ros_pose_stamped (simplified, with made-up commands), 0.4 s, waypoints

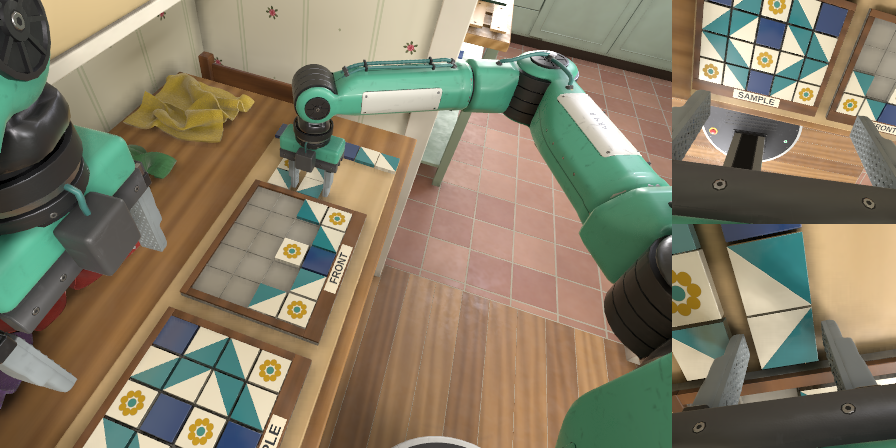R 533 -516 868, -1 0 -100, -100 8 1, 57. L 577 -82 1154, 0 0 -100, 0 -100 0, 110. Base. Camera 399 15 1435, 8 -62 -78, -96 -25 9
right_pose: {position: {x: 0.5326, y: -0.5163, z: 0.8682}, orientation: {x: 0.678, y: -0.735, z: -0.005, w: 0.003}}
right_gripper: {position: 0.0572}
left_pose: {position: {x: 0.5766, y: -0.0823, z: 1.1541}, orientation: {x: -1.000, y: 0.000, z: 0.001, w: 0.001}}
left_gripper: {position: 0.1100}
base: {forward: 0.0000, left: 0.0000, turn_left: 0.000}

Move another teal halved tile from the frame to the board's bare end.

right_pose: {position: {x: 0.5311, y: -0.5122, z: 0.8998}, orientation: {x: 0.713, y: -0.701, z: -0.004, w: 0.002}}
left_pose: {position: {x: 0.5766, y: -0.0823, z: 1.1541}, orientation: {x: -1.000, y: 0.000, z: 0.002, w: 0.002}}
base: {forward: 0.0000, left: 0.0001, turn_left: 0.001}
